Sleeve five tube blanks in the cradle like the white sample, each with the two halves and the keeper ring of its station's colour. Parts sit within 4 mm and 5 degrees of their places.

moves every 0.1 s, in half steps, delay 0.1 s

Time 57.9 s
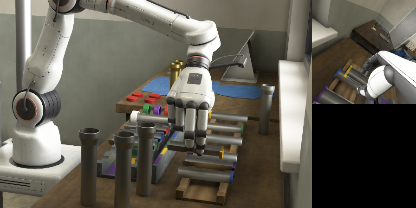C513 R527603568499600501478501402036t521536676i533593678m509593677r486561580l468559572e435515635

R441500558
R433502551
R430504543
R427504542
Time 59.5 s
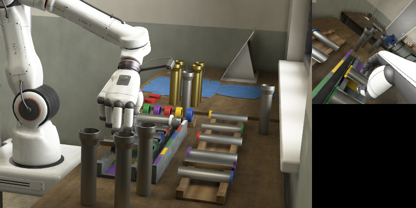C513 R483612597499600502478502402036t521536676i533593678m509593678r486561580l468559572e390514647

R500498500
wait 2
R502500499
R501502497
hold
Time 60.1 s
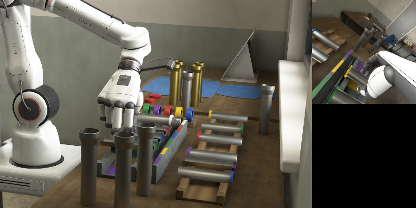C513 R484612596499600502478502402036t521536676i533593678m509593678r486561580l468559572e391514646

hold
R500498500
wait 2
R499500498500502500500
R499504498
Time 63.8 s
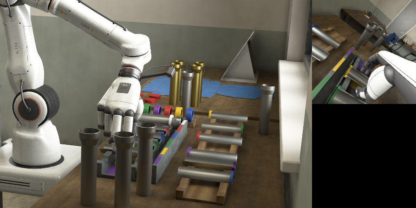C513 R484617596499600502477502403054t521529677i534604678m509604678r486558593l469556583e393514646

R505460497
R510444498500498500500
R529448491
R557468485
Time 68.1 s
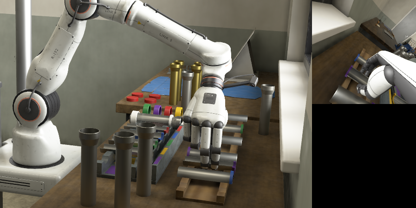C513 R541619583499600502478502402036t521537676i533595678m509595677r486557589l470557580e449520636

R497496499r500501496l500501497
R498484501m500492497r500501496l500501497
R498468501
R496446500500500500500r500501497l500501497
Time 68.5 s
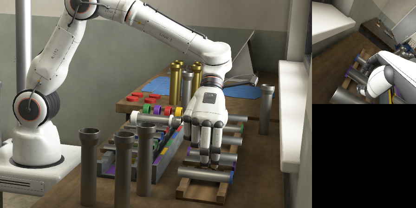C513 R541617583499600502478502402036t521537676i533594678m509594678r486558583l470558575e448519636

R488434499
R463444495r499502498
R437462492
R421478492
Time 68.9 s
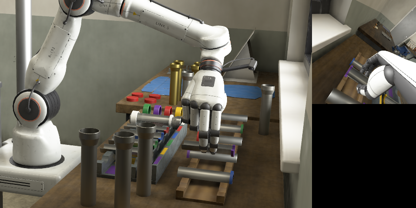C513 R536606582499600502478502402036t522537677i533594678m509594678r486559581l469559573e439516637

R416488495r500502499l500500499
R412498495
R412500495
R415500493
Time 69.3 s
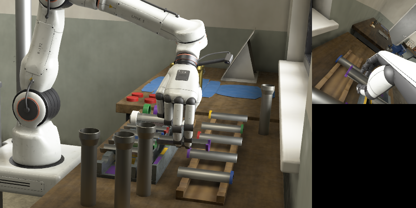C513 R518604581499600502478502402036t522537677i533594678m509594678r486561580l469559572e422512640

R414496491
R413496492
R410496491
R414496491
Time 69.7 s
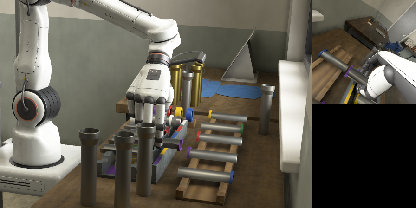C513 R499604579500600502478502402036t522537677i533594678m509594678r486561580l469559572e405512645

R417498492
R427510494
R445524495
R468532497
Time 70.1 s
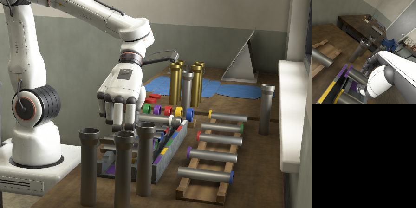C513 R482606577500600503478502402036t522537677i533594678m509594678r486561580l469559572e393514651

R489530501
R501518502
hold
hold
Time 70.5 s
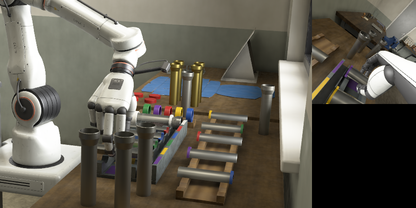C513 R479611577499600502478502402036t522537677i533594678m509594678r486561580l469559572e394514651

hold
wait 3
R502500499
hold
hold
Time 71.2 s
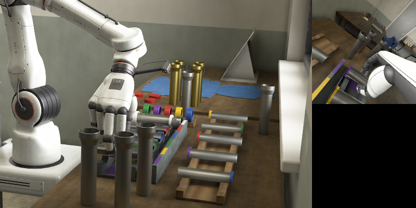C513 R480611577499600502478502402036t522537677i533594678m509594678r486561580l469559572e394514651

hold
R497498499
R497500497500498500500
R497504497
R497506497
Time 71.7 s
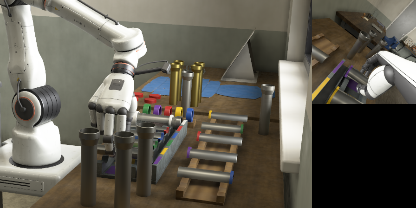C513 R479611577499600502479502402036t522537677i533594678m509594678r486561580l469559572e394514651

R497508499
R499510498
R499510498
R499510498
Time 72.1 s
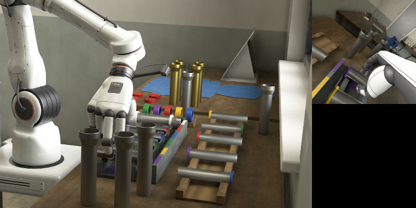C513 R479614576498600502479502402036t522537677i533594678m509594678r486561580l469559572e395514651

R500508500
R502508499
R502508499
R502508499
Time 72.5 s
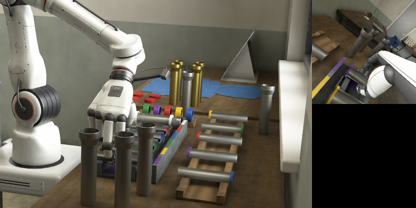C513 R479616576498600502479502402036t522537677i533594678m509594678r486561580l469559572e396513650

R500498500
hold
Rt500516496i500494499
hold
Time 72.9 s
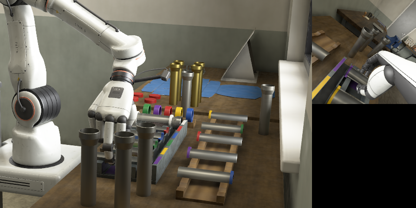C513 R479616576499600502479502402036t521536677i533594678m509594678r486561580l469559572e396513650

hold
hold
R500500500
R501502502
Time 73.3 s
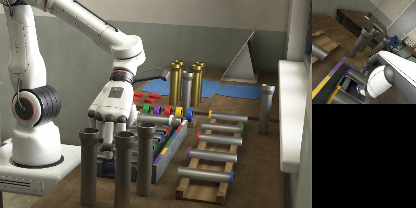C513 R479616576499600502479502402036t521537676i534594678m509594678r486561580l469559572e396513650

R501502502
R501502502
hold
hold
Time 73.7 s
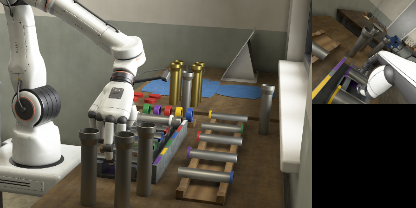C513 R479617577499600502479502402036t521537676i534594678m509594678r486561580l469559572e396513650

Rt501511498i499495499m500494499
Rt500504499i500498499m500498499
Rt500499500i500501500m500501500
Rt500499500i500501500
Rt500498500i500502500m500502500
Rt500498500i500502500m500502500
Rt500495500i500506500m500506500r500499502l500499502
Rt500492500i500509500m500509500r500498506
Rt500494500r500498505l501498507
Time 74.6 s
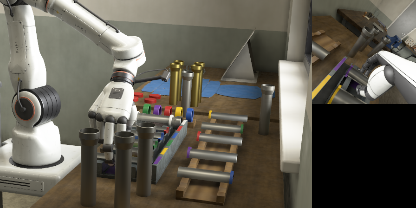C513 R479617577499600502479502402048t521532677i534600678m509600678r486560581l469558573e396513650

R498500501r500498509l501499505
Rl502497505
R500500500r500499506l501498504
Rl501499504
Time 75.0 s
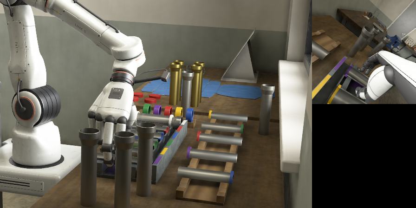C513 R479617577499600502479502402058t521527676i534606678m509606678r486557591l470555580e396513650

Rr500500502
R500498500l500500502
R500490500l500501502
R500480500
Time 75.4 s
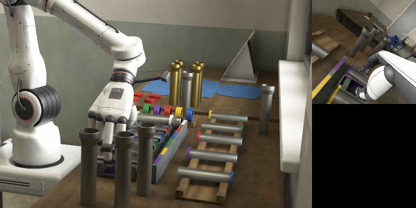C513 R479617577499600502479502402058t521527676i534606678m509606678r486557593l470555584e396513650

R500468500
R500460500
R500452500
R500452500
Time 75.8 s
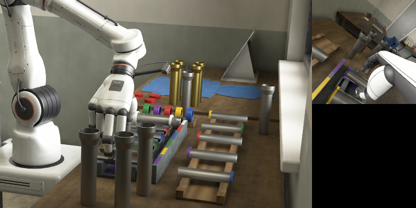C513 R479609577499600502479502402058t521527676i534606678m509606678r486557594l470556585e393514652

R499460498
R499476498
R499488498
R500496500
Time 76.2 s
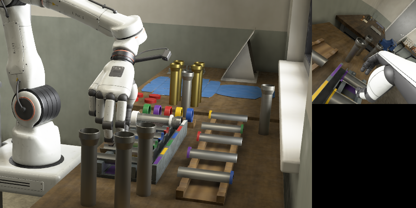C513 R479602577499600502479502402058t521527676i534606678m509606678r486557594l470556585e391514652

hold
hold
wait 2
R499498498e498510501
Re496518502
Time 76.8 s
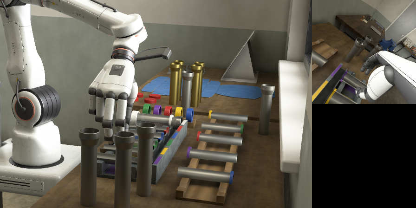C513 R479601577499600502479502402058t521527676i534606678m509606678r486557594l470556585e391515652

Re495524503
Re495528503
Re495534503
R500498500e496538502
